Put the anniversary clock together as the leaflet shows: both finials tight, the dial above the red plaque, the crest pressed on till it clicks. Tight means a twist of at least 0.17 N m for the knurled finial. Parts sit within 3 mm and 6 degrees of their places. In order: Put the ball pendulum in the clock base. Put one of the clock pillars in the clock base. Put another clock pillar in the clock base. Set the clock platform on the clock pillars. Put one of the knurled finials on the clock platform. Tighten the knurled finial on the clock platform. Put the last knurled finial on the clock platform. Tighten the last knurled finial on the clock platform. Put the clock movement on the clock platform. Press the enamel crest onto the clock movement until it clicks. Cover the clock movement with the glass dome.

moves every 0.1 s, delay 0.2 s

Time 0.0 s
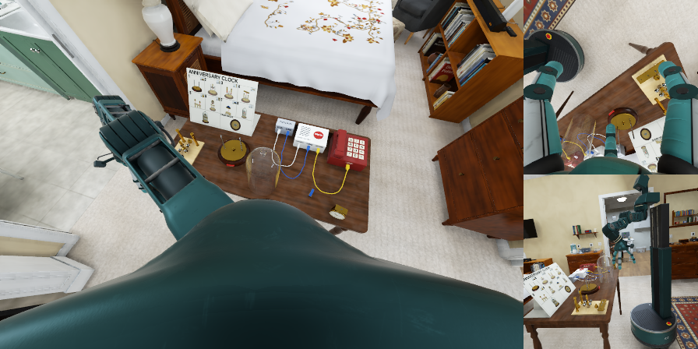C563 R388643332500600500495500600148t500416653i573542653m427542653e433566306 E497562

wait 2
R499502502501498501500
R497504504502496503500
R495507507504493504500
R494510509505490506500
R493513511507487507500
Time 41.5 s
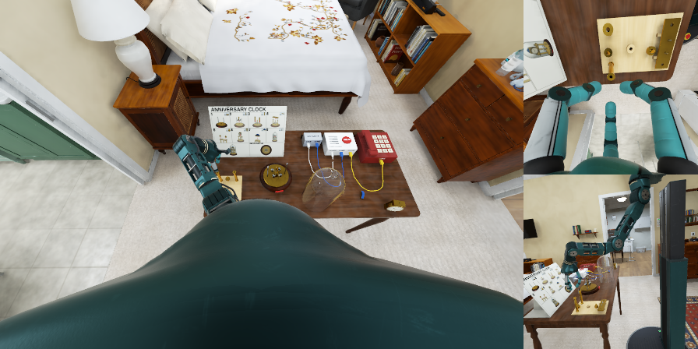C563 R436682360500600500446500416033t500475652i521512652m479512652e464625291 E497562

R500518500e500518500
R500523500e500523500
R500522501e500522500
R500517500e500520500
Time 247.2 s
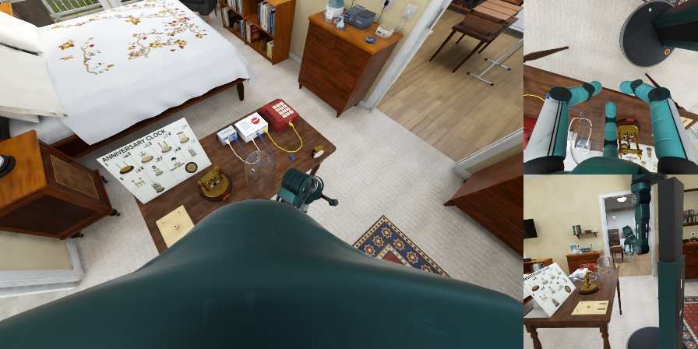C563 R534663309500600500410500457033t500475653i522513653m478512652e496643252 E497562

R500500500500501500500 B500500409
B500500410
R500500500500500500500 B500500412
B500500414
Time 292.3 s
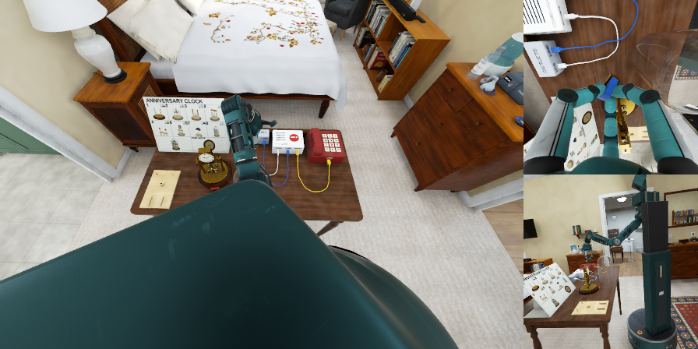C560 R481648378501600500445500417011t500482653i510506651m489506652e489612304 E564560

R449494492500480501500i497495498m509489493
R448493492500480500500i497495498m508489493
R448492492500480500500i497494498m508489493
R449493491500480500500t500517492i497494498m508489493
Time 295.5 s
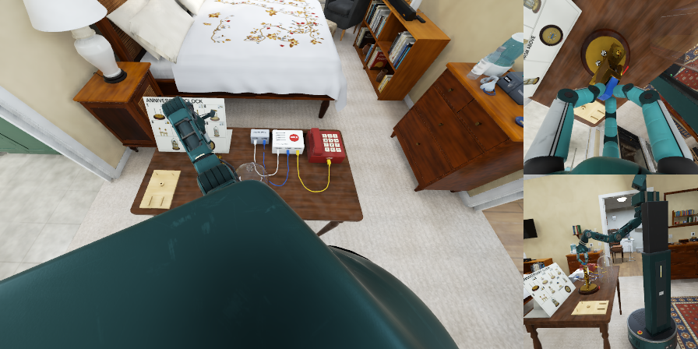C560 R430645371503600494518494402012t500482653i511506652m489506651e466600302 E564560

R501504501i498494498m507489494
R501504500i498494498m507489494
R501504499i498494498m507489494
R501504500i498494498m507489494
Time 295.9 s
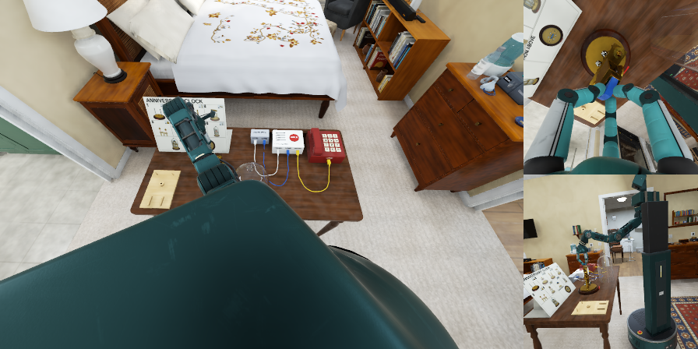C560 R430646372503600495518494402012t500482653i511506651m489506652e466600303 E564560

R502506500i498494498m507489494
R502508500i498494498m507489494
R500500501500500500500i499494498m507489494
R501500501i499494498m507489494
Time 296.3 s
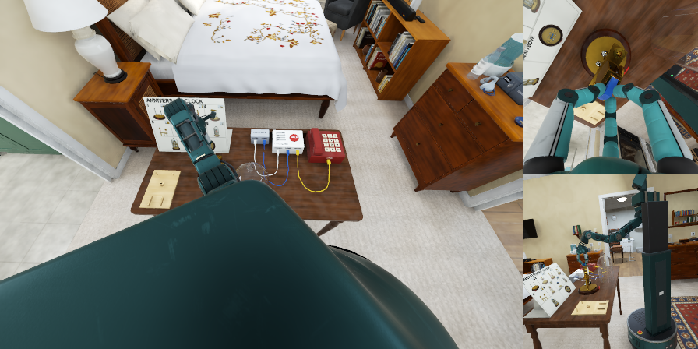C560 R430647372503600495518495402012t500482653i511506651m489506652e466601303 E564560

Ri498494498m507489494
Ri498494498m507489494
Ri498494498m507489494
Ri498494498m507489494
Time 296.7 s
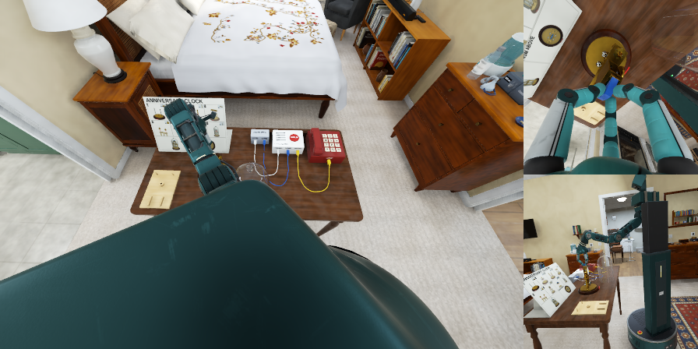C560 R431648371503600495518494402012t500482653i511506651m489506651e467601302 E564560

Ri498494498m507489494
R501500500i498494498m507489494
R501501499i498494498m507489494
R501502499i498494498m507489494
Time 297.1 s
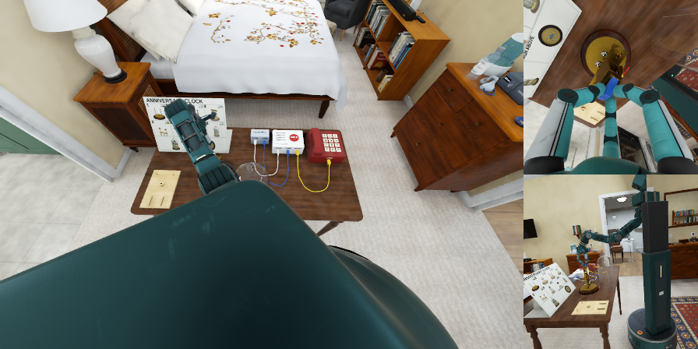C560 R431647372503600495518495402012t500482653i511506651m489506651e467601302 E564560

R501503499i498494498m507489494
R500503500i498494498m507489494
R500503500i498494498m507489494
R500503500i498494498m507489494
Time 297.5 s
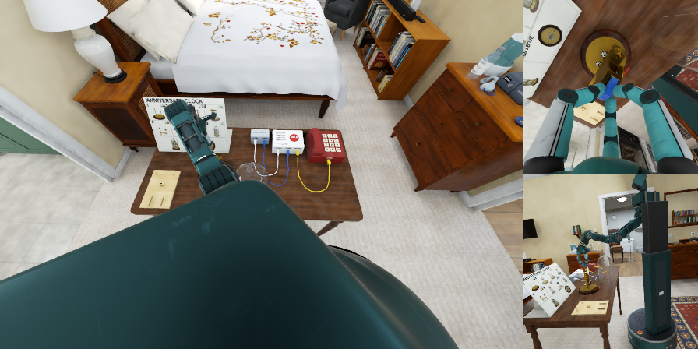C560 R431648371502600495518495402012t500482653i511506651m489506651e467602302 E564560

R500504500i498494498m507489494
Ri499494498m507489494
Ri499494498m507489494
Ri499494498m507489494
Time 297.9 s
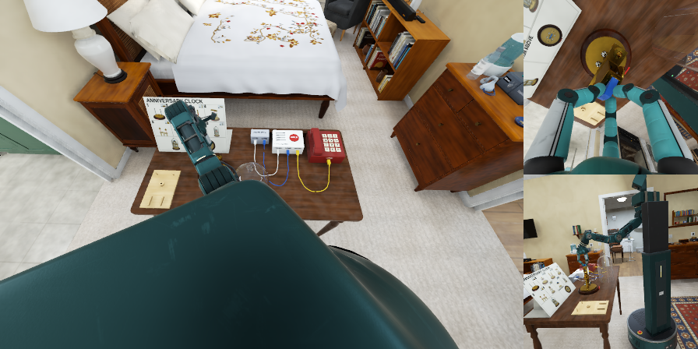C560 R430648372503600495518495402012t500482653i511506651m489506651e467602302 E564560

Ri499494498m507489494
R501504500t500515493i498495499m507492495
Rt500507497i499497499m503495498
R501503501t500499500i501500500m499500500
R501501501t500499500
R501497500t500498500i502501500m498501500
R501496500t500498500i503502500m497502500
Rt500497499i504502500m496502500
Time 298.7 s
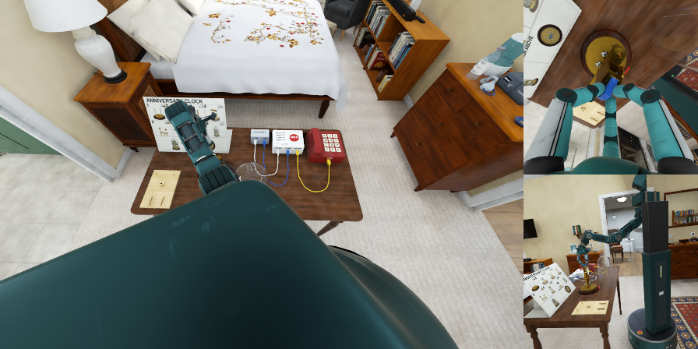C560 R431648372502600495518495402014t500480654i511506651m489506651e467602302 E564560

Rt500492499i511506501m490506501
Rt500488499i516509501m486508501
Rt500489499i514508501m486508501
R500499500
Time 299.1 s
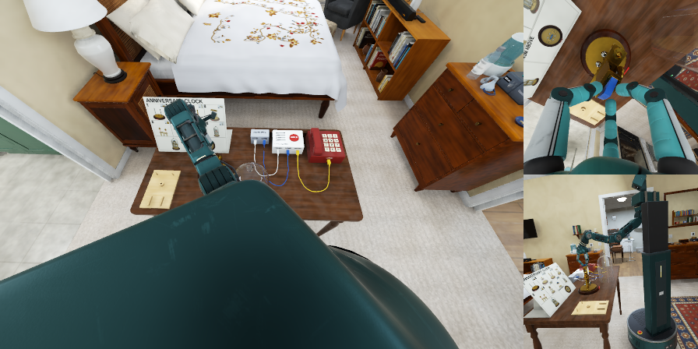C560 R431647371503600495518495402028t500474653i518510651m482510652e467602302 E564560

R500495500e500493501
R500489500e500487501
R500487500e500486501
R500493499
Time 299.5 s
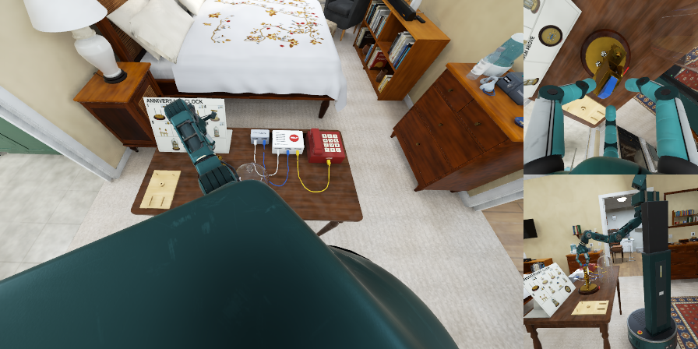C560 R431648371503600495518494402051t500466652i529517652m471517653e467603302 E564560

hold
hold
hold
R505496496501504500500
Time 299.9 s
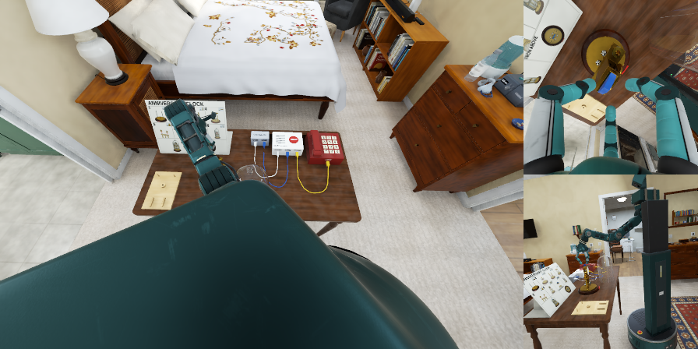C560 R431648371503600495518495402052t500466652i530517652m471517653e467602302 E564560

R511491491504508499500
R517488485506513499500
R521486481508516499500
R522486479508518499500
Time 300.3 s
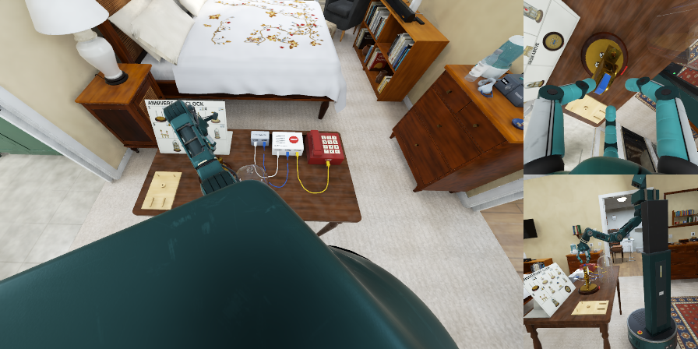C560 R434645369503600498511498401052t500465652i530517652m471517653e468605300 E564560

R522486480508518499500
R522486481508518498500
R523487481508518498500
R524489481508518498500
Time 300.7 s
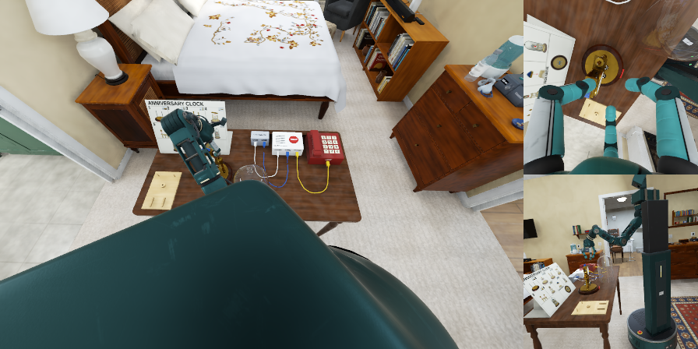C560 R443639362504599510486510402052t500465652i530517652m471517653e470615292 E564560

R525491481508518498500
R525491480508518497500
R524491479507518496500
R524492479507518495500
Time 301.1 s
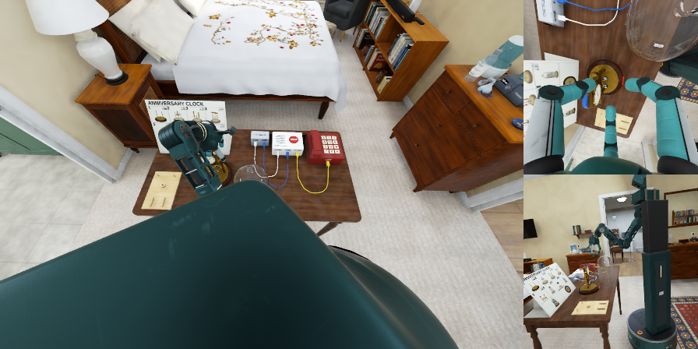C560 R453635354510597520462522410052t500465652i530517652m471517653e472622286 E564560

R524494479506518494500
R523495479506518493500
R523496479506518493500
R524497480506518493500
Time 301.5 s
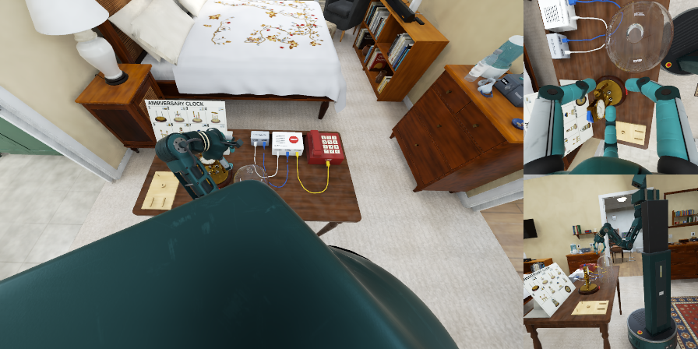C560 R463632345521594526443533425052t500465652i530517652m471517653e472626280 E564560

R524498482506518494500
R522498484505516494500
R519499485504514495500
R514500489503510496500
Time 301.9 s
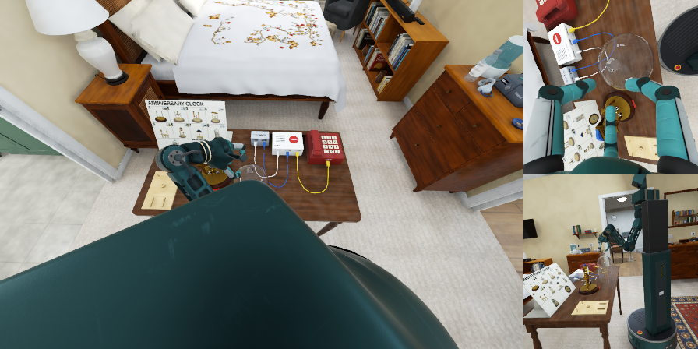C560 R473630338536589527430545445052t500465652i530517652m471517653e473629275 E564560

R509500493502506498500
R505500497501503499500
R503500499
hold
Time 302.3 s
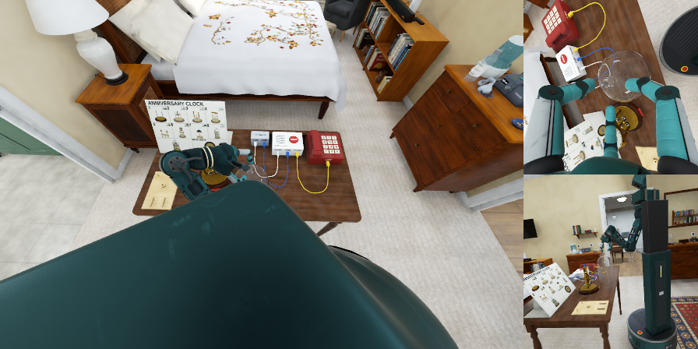C560 R478630334542587526425550456052t500465652i530517652m471517653e475631273 E564560

hold
hold
R502510505
R505520510499500500500
R509525511
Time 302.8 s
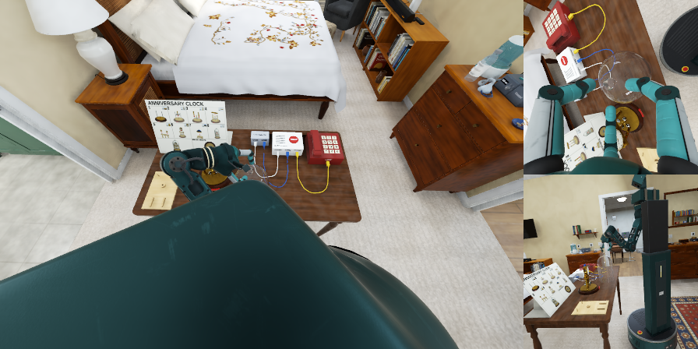C560 R479630333543587526425550456052t500465652i530517652m471517653e475631273 E564560

R511524509
R509519505
R505511503
R502506501
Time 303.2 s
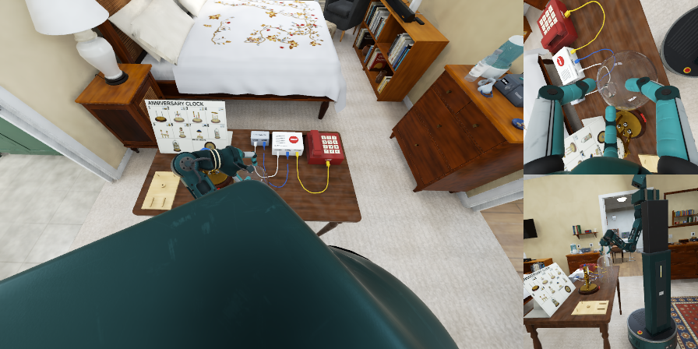C560 R482639337543587525425550456052t500465652i530517652m471517653e479633272 E564560

R501502500
hold
R501500500
hold
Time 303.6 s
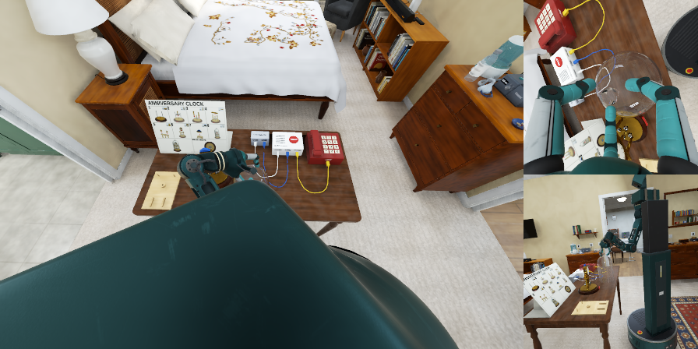C560 R483642338543587525425550456052t500465652i530517652m471517652e481634271 E564560

hold
Rt500502500i498499500m502499500
R500501500t500507500i493496500m507496500
Rt500511500i490494500m511494500
R500501500500501499500t500511501i490494501m511494500
Rt500511500i490494500m512493499
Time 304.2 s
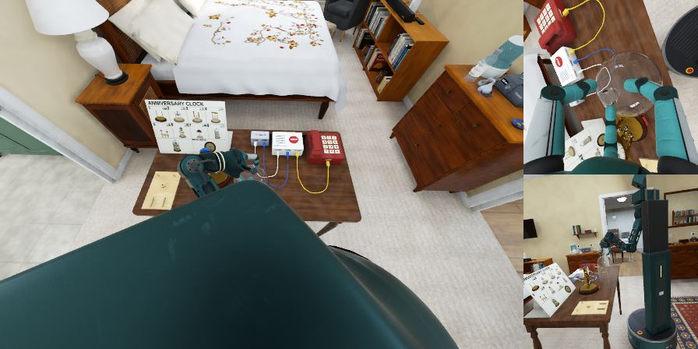C560 R483642338543587525425550456045t500470652i526515652m472516653e481634271 E564560

Rt500511500i489494500m512493499
Rt500506497i493496496m510494496
Rt500512493i485492490m515491490
Rt500519488i477486482m523487483
